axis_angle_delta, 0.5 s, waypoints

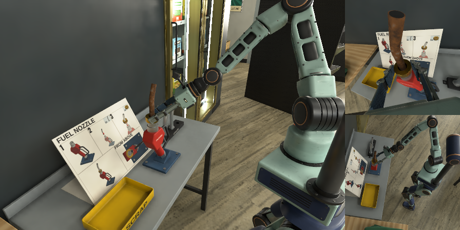R 518 264 287, 52 62 -59, 76 -64 0, 53. Camera -152 719 720, 68 -56 -47, -64 -77 0

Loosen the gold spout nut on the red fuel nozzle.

position: 0.6 0.1 0.1; rotation: -0.01 -0.02 1.00 35.9; gripper: 4.0
